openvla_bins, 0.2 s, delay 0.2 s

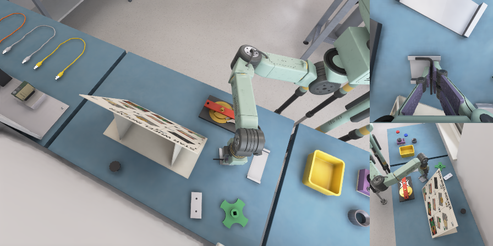R 180 149 760, -2 40 92, -2 92 -40, 5. Base. Camera 776, 2 -40 -92

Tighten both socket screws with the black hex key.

129 121 113 126 132 127 1 128 128 128
